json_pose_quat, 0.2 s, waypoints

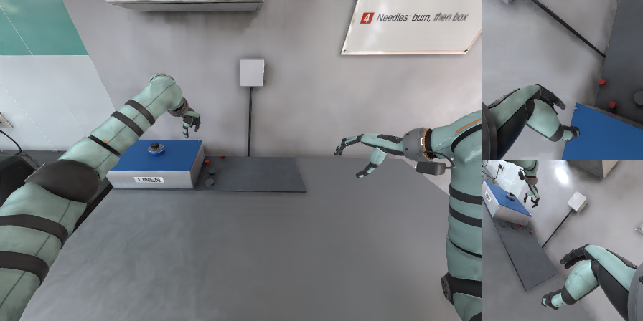R 514 -269 188, 20 26 -94, 86 41 30, 62, tips 13 2 105, 18 77 105, 3 77 105. L 725 204 163, 12 24 -96, -90 43 0, 25, tips 13 -13 105, 13 -65 106, 6 -36 62. Base. Head 1 27. Camera 180 2 446, 79 2 -61, 2 -100 0
{"right": {"position": [0.514, -0.269, 0.188], "rotation": [0.018, 0.518, 0.839, 0.165], "gripper": 0.062, "thumb": [0.013, 0.002, 0.105], "index": [0.018, 0.077, 0.105], "middle": [0.003, 0.077, 0.105]}, "left": {"position": [0.725, 0.204, 0.163], "rotation": [0.115, -0.531, 0.837, 0.073], "gripper": 0.025, "thumb": [0.013, -0.013, 0.105], "index": [0.013, -0.065, 0.106], "middle": [0.006, -0.036, 0.062]}, "base": [0.000, 0.000, 0.000], "head": [0.025, 0.473]}

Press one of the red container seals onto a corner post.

{"right": {"rotation": [0.017, 0.518, 0.839, 0.166], "middle": [0.004, 0.077, 0.105]}, "left": {"position": [0.736, 0.166, 0.156], "rotation": [0.151, -0.495, 0.852, 0.083], "gripper": 0.015, "thumb": [0.013, -0.022, 0.104], "index": [0.014, -0.055, 0.105], "middle": [0.006, -0.036, 0.060]}, "head": [0.027, 0.474]}
